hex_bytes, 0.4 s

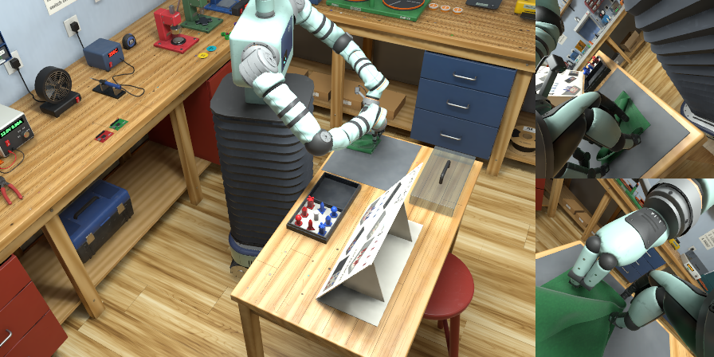R 349 1298 1558, 0 100 0, 51 0 86, 15, tips 13 20 104, 13 59 106, 5 36 62. L 289 1297 1594, 0 100 0, 51 0 86, 16, tips 13 -19 105, 12 -59 105, 5 -36 62. Base. Camera 1320, -4 69 72, 100 6 0

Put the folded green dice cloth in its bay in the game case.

7FF9347F77ED7F87FDCF5800800800800800800800800800809928800800800800CED800800800800800800800800800800800800
